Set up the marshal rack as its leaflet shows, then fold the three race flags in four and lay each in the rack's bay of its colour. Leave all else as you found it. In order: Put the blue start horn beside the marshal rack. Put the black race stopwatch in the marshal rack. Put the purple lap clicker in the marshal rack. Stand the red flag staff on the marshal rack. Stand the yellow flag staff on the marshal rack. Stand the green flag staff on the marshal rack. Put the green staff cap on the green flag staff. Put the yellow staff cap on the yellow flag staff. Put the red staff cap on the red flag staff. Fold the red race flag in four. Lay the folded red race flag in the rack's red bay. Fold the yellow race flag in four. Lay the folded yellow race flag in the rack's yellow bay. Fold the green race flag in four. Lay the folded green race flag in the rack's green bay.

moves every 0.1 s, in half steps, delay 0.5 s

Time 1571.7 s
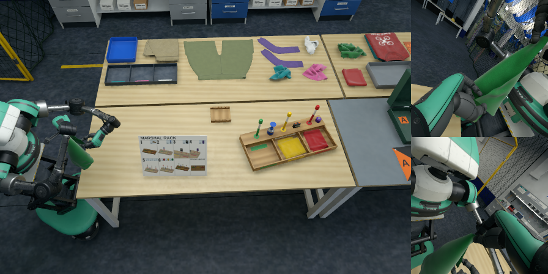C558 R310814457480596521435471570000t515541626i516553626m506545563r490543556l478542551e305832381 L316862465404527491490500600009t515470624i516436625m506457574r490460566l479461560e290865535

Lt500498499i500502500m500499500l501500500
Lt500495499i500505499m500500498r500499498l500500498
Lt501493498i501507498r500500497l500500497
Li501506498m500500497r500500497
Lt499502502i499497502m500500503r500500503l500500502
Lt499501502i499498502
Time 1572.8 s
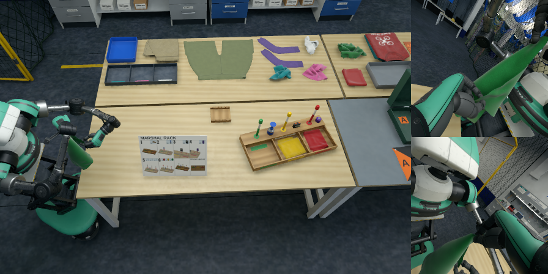C558 R310814457480596521435471570000t515541626i516553626m506545563r490543556l478542551e305832381 L316862465404527490490500600000t516462623i517446624m507456571r490460563l479461557e290865535

Lt501491497i502511497m500500497r500500498l500500498
Lt501488496i502514496r500500497
Lm500500497l501500497
Lm500500497r500500497
Lm500500497r500500497l501499498
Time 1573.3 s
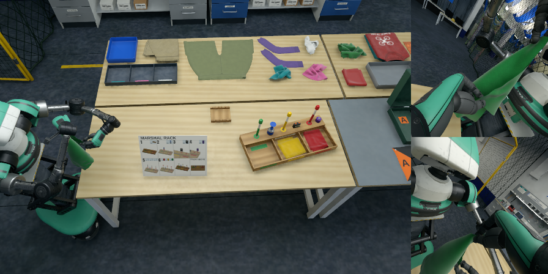C558 R310814457480596521435471570000t515541626i516553626m506545563r490543556l478542551e305832381 L316862465404527490490500600000t515460625i516445626m507457574r490460566l479461559e290865535

Lm500500497l500500498
Lm500500497r500500497l500500498
Lm500500497l500500498
Lm500500497r500500497l500499498
Lm500500497l500499498
Lr499499498l500499498
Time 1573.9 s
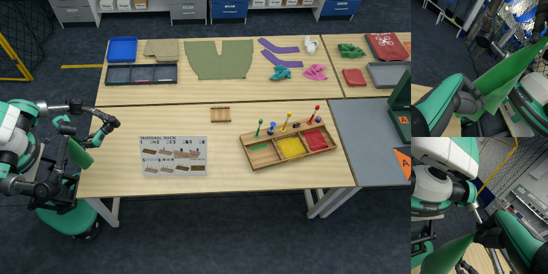C558 R310814457480596521435471570000t515541626i516553626m506545563r490543556l478542551e305832381 L316862465404527490490500600000t515461625i516447626m507456570r490460562l479460556e290865535

Lm500499498
Ll500499499
Lm500499499r500499499
hold
Lr500498499
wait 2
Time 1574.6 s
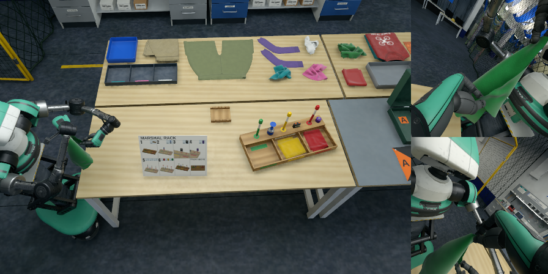C558 R310814457480596521435471570000t515541626i516553626m506545563r490543556l478542551e305832381 L316862465404527490490500600000t515461625i516447626m507456564r490459557l479459552e290865535

hold
hold
hold
hold
hold
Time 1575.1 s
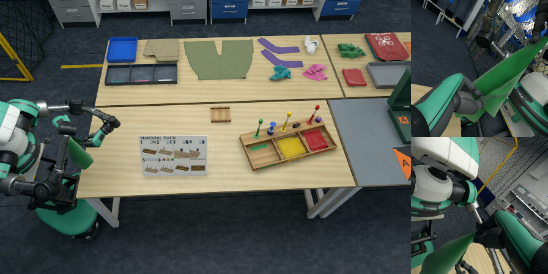C558 R310814457480596521435471570000t515541626i516553626m506545563r490543556l478542551e305832381 L316862465404527490490500600000t515461625i516447626m507455563r490457556l478458551e290865535

hold
hold
hold
hold
hold
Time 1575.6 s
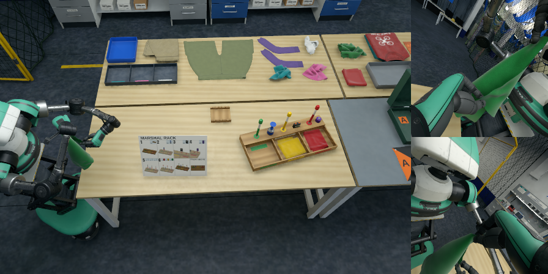C558 R310814457480596521435471570000t515541626i516553626m506545563r490543556l478542551e305832381 L316862465404527490490500600000t515461625i516447626m507455563r490457556l478458551e290865535

hold
hold
hold
hold
hold
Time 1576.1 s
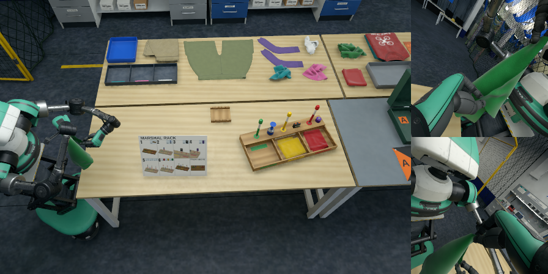C558 R310814457480596521435471570000t515541626i516553626m506545563r490543556l478542551e305832381 L316862465404527490490500600000t515461625i516447626m507455563r490457556l478458551e290865535

hold
hold
hold
hold
hold
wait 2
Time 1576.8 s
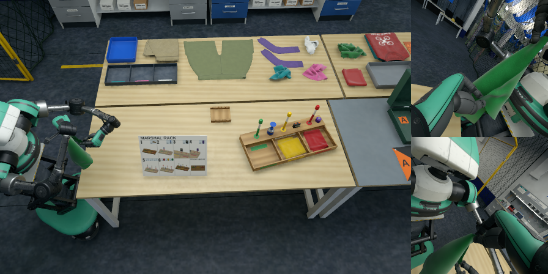C558 R310814457480596521435471570000t515541626i516553626m506545563r490543556l478542551e305832381 L316862465404527490490500600000t515461625i516447626m507455563r490457556l478458551e290865535

hold
hold
hold
hold
hold
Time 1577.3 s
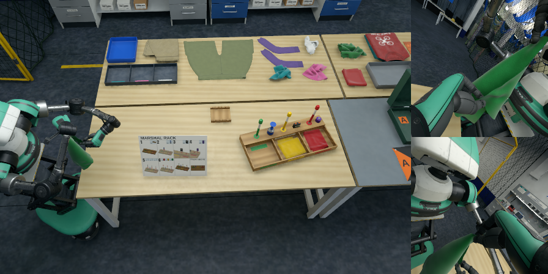C558 R310814457480596521435471570000t515541626i516553626m506545563r490543556l478542551e305832381 L316862465404527490490500600000t515461625i516447626m507455563r490457556l478458551e290865535

R500500498500502500500 L500498500500498498500
R502502494500512500500e495498478 L502494506502490494500
R506504490498524502500 L504486512504484490500
R506506488496530502500 L505482516504478488500
R506508488496532502500 L505482514504478488500
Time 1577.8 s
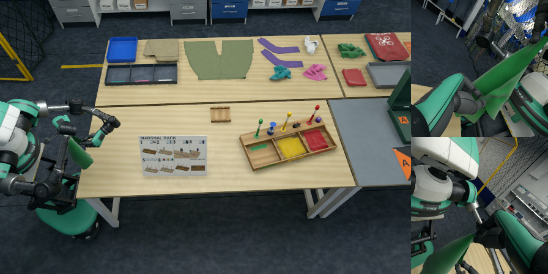C558 R310814457480596521435471570000t515541626i516553626m506545563r490543556l478542551e305832381 L316862465404527490490500600000t515461625i516447626m507455563r490457556l478458551e290865535

R508506488496532502500 L505484516504478488500
R510504488496532502500 L505482516505478486500
R509506486494530502500 L505482516505476486500e476484543
R509506486494530502500 L503482516504478488500e476482543
R506506488496532502500e483496461 L503482516504478488500
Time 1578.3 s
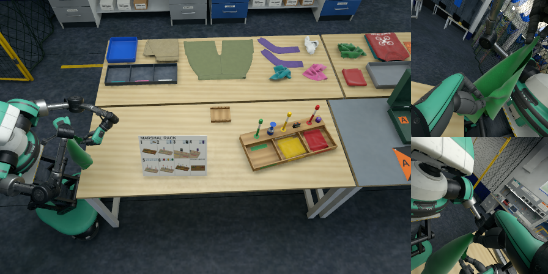C558 R311815455482596522446471579000t515541626i516553626m506545563r490543556l478542551e303832375 L317860467407533482480498598000t515461625i516447626m507455563r490457556l478458551e288864540

R508506488496532502500 L505482516504478488500
R509506486496532502500 L505480514504476488500
R509508486496532502500 L503482514504476488500
R508506488496532502500 L503482514507478486500
R508504488496532502500 L503480514507478486500
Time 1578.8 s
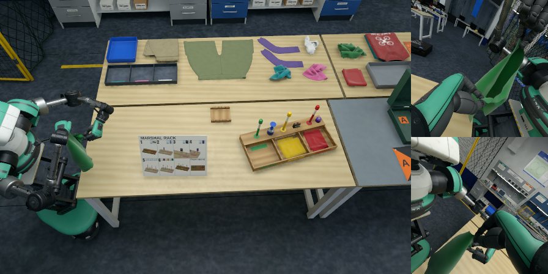C558 R314817452486597522470475592000t515541626i516553626m506545563r490543556l478542551e301833366 L319856470417544466461498592000t515461625i516447626m507455563r490457556l478458551e282860551

R509510484496532502500 L504480508508476488500
R509516480496534504500 L502484504512474488500
R509518478496536504500 L500484502514474489500
R509516478496536504500 L500482500516474489500
R509516476496536504500e473490469 L502482500516472489500
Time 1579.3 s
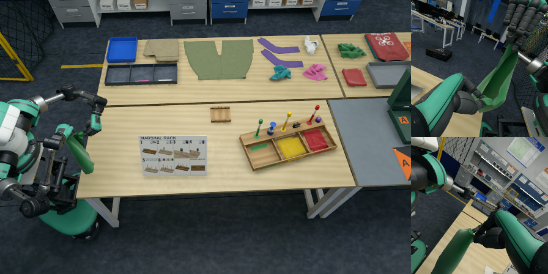C558 R316819449491597522497478597000t514541626i516553626m506545563r490543556l478542551e296832358 L321852473430554453444499583000t515461625i516447626m507455563r490457556l478458551e276857559

R509518476496536506500 L502482500514472489500
R509518476496536506500 L500482500514474489500
R511520478494536504500 L500484500516474489500
R511518480494536504500 L502482500516472489500
R511518480496536504500 L502482500514472489500
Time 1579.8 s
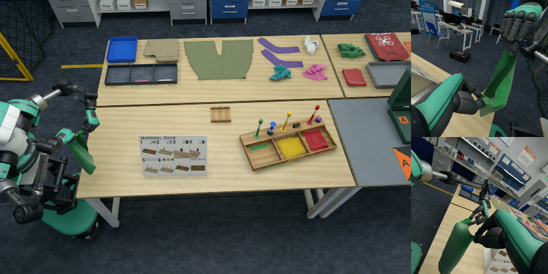C558 R319823444494598521527482594000t514541626i516553626m506545563r490543556l478542551e291832350 L322848474448566446427498568000t515461625i516447626m507455563r490457556l478458551e270851565

R511516480496538504500 L500484500514474489500
R511514480496536504500 L500484498516474491500
R509514480496534506500 L500488496516476493500
R509516480498532506500 L500492494516480495500
R507514482500532504500 L500494494516482497500
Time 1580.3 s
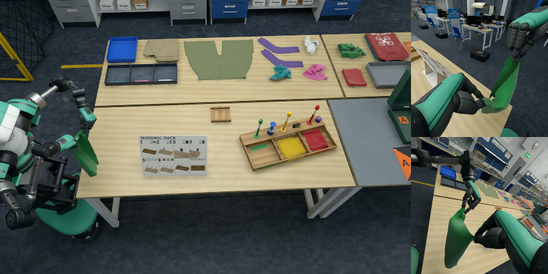C558 R321827438496598518556487582000t514541626i516553626m506545563r490543556l478542551e285830344 L323844474468578446412498548000t515461625i516447626m507455563r490457556l478458551e266845568

R505514482500532504500 L500494494514482499500
R505514482500532504500e488490492 L498494494514482499500
R507514482500532504500 L496494494516484499500e523478485
R509512482500532504500 L498496494516484499500
R509510482500532504500 L500492494514482497500
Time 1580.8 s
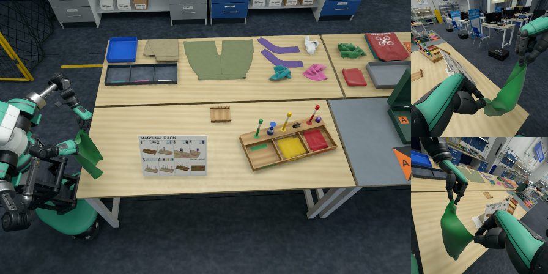C558 R324832433497599516579492561000t513541626i516553626m506545563r490543556l478542551e282829341 L324841474486587452404500528000t515461625i516447626m507455563r490457556l478458551e267840568

R507514482498532504500 L500496494514482497500
R505514482498532504500 L500494494516482499500
R505514480500532504500 L500494492516482499500
R507512482500530504500 L500494492514484499500
R504506488500520504500 L498496496510490498500
